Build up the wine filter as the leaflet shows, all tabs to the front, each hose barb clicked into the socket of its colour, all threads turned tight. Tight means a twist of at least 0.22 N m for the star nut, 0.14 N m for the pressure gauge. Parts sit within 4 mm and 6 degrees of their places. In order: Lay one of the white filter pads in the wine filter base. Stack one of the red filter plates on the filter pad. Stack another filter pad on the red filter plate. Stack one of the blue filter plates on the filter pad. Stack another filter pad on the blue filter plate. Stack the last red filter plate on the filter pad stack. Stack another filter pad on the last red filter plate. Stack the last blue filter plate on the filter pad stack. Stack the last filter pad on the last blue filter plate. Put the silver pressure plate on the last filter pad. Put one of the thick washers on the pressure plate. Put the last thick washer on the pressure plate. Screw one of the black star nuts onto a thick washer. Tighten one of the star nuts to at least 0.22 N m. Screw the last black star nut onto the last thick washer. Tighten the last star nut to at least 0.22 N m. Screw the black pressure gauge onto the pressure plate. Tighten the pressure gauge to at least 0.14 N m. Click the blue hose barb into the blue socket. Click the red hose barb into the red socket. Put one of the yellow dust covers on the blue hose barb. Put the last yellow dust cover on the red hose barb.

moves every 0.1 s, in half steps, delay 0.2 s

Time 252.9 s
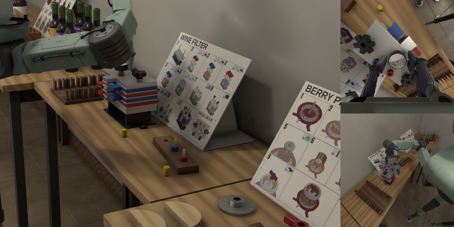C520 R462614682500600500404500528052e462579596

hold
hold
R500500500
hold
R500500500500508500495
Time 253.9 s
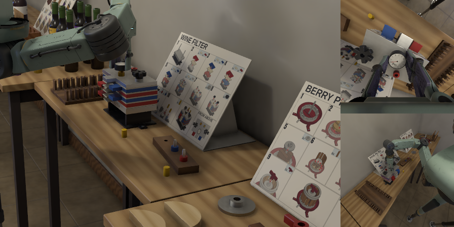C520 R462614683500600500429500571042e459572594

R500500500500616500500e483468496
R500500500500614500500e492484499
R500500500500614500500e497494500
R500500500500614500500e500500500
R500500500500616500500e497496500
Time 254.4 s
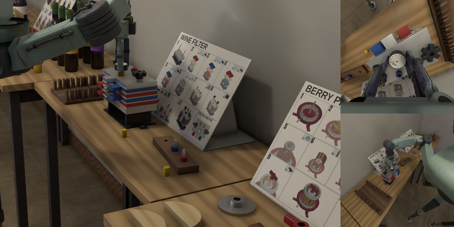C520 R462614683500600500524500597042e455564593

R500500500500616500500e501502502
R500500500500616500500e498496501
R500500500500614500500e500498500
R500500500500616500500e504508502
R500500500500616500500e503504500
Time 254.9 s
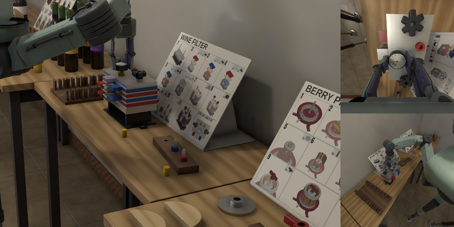C520 R462614683500600500595500530042e455563593

R500500500500616500500e500500500
R500500500500616500500e500500500
R500500500500616500500e497496500
R500500500500614500500e500500500
R500500500500614500500e499498498
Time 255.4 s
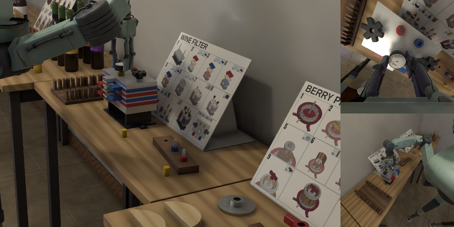C520 R462614683500600500574500433042e455564593

R500500500500618500500e500500500
R500500500500616500500e502502499
R500500500500614500500e499496498
R500500500500614500500e499498498
R500500500500618500500e503508500
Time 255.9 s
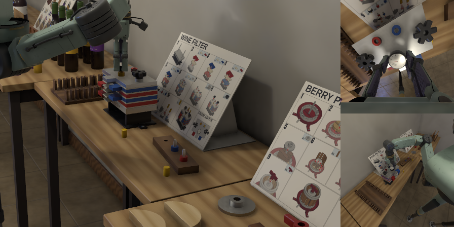C520 R462614683500600500483500401042e455563593

R500500500500618500500e502504499
R500500500500616500500
R500500500500608500500
R500500500500570500500
R500500500500528500500
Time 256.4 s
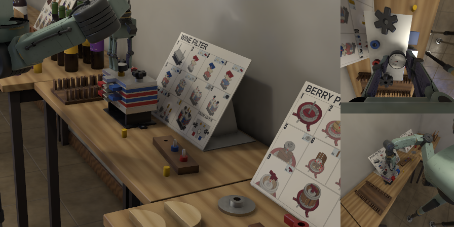C520 R462614683500600500407500463042e452559593

hold
hold
R500500500500500500510
hold
hold
hold
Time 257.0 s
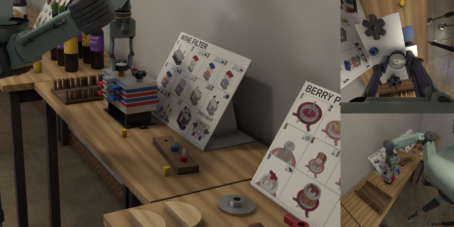C520 R462614683500600500403500475044e451557593

R500500500500492500500e506512498
R500500500500456500500e517530499
R500500500500418500500
R500500500500398500500
R500500500500390500500e531556506
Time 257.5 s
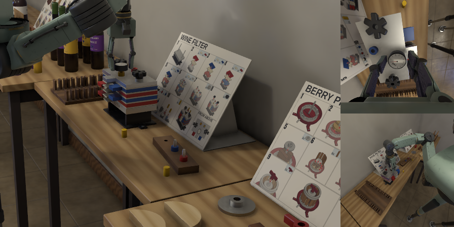C520 R462614683500600500410500456052e454562593

R500500500500390500500
R500502500500392500500e516532507
R500502500500394500500e508518504
R498500501500392500500e503504503
R500500500500394500500e501502502
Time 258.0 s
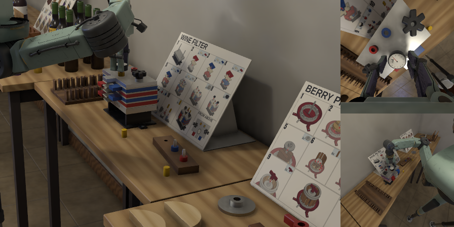C520 R462614682500600500485500401052e459572594

R500500500500392500500e496490498
R500500500500390500500
R500498500500390500500e499498498
R500500500500392500500e503506500
R500500500500392500500e497496497
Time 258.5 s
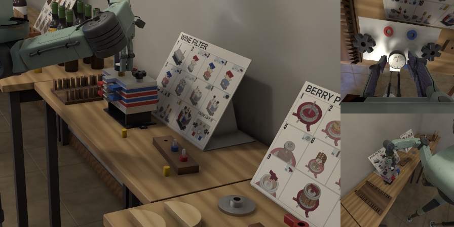C520 R462614683500600500572500431052e460573595

R500500500500392500500e500500500
R500500500500394500500e497494500
R500500500500392500500e502504499
R500500500500390500500e500500500
R500500500500392500500e497496497
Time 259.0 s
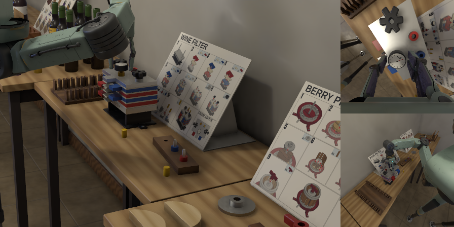C520 R462614683500600500598500520052e460572595

R500500500500392500500e499498498
R500500500500392500500e500500500
R500500500500400500500e501502502
R500500500500434500500
hold
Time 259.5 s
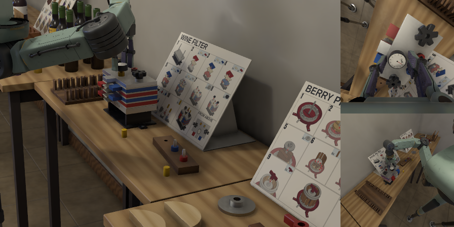C520 R462614683500600500540500592052e459572594

hold
R500500500500500500460
R500500500500500500460
R500500500500500500460
R500500500500502500460
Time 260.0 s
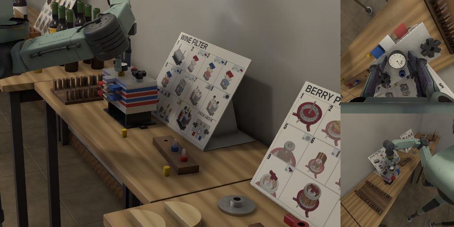C520 R462614683500600500520500598050e460573595

R500500500500502500490
R500500500500500500490
R500500500500506500490
R500500500500544500500
R500500500500586500500
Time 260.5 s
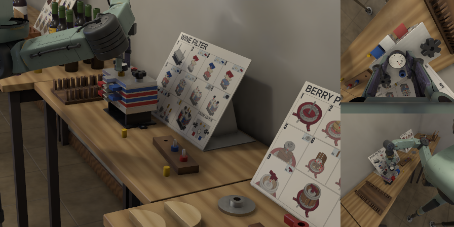C520 R462614683500600500520500598042e460573595

R500500500500610500500
R500500500500614500500e479460494
R500500500500614500500e487476497
R500500500500614500500e497496500
R500500500500612500500e497496500
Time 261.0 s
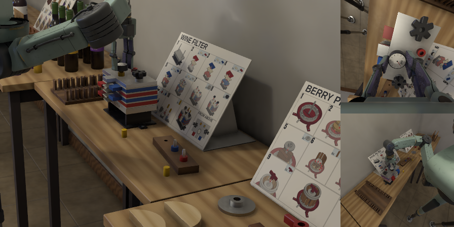C520 R462614683500600500585500553042e455564593

R500500500500614500500e500500500
R500500500500616500500e503504500
R500500500500614500500e500498500
R500500500500612500500e500500500
R500500500500616500500e497496500
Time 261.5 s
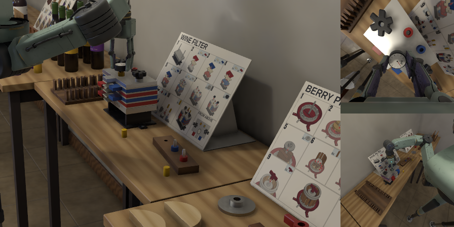C520 R462614683500600500590500457042e455564593

R500500500500612500500e500502500
R500500500500614500500e506510500
R500500500500612500500e503506500
R500500500500610500500e503504500
R500500500500604500500
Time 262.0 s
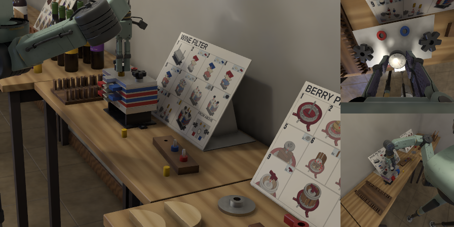C520 R462614683500600500512500401042e455564593

R500500500500590500500e502502499
R500500500500572500500
R502500499500556500500e497496500
R500500500500544500500
R500500500500532500500e502504499
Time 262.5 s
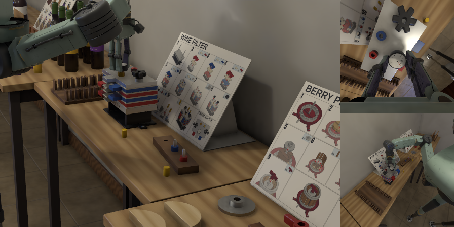C520 R462614683500600500438500422042e455563593

R500500500500524500500e508514501
R500500500500518500500e510518499
hold
hold
hold
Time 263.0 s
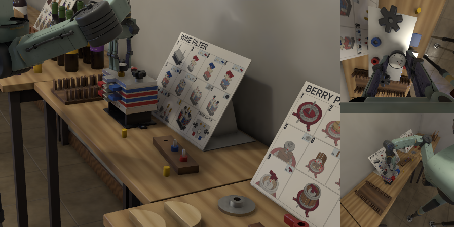C520 R462614683500600500421500439042e456565593

R500500500500502500513
hold
hold
hold
hold
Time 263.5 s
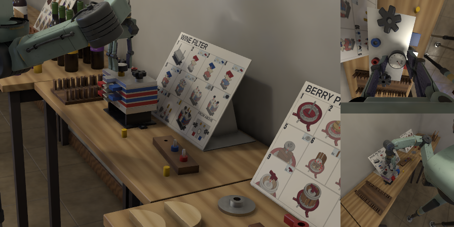C520 R462614683500600500420500439054e456565593

hold
R500476500
R500434500
R512426474500482500483
R533464428500448500500
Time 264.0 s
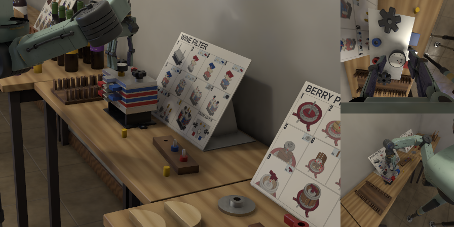C520 R462608683500600500420500439055e455562594

R554502390500422500500e470556421
R560518379500414500500e449538415
R560522382498414501500e436518418
R558530386498414501500e438512432
R559542390499412498500e443518441
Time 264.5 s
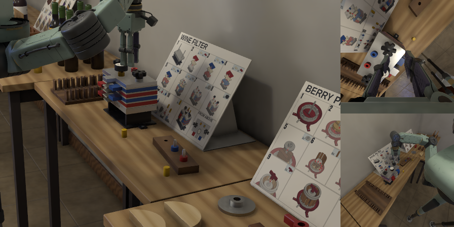C520 R474606659500600501470501405038e445570576

R560552395499414498500e449518452
R560560397499414498500e455518459
R561566399499414498500e465530464
R561568399499414498500e474542469
R563570398500412500500e478532477
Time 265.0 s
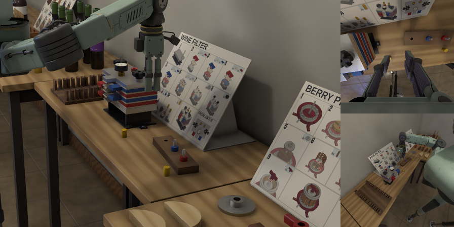C520 R490619632500600500545500410038e434575564

R560566400500414500500e486532483
R561568399499412498500
R547562422500432497500
R525550458499464498500
R507532489
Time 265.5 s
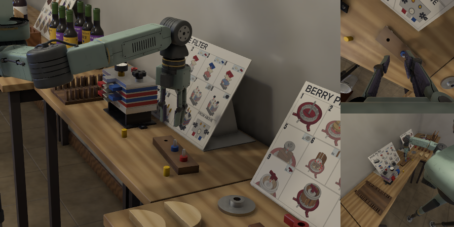C520 R506636608499600501593501463038e431586559

R501520502
R501514502
R500508500
hold
hold
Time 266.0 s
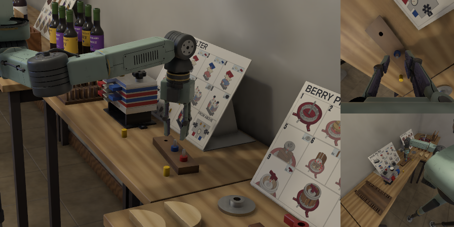C520 R507641606499600500595501468038e431589559

hold
R500532500
R500560500
R500558500
R500530500502500499462
R498510501
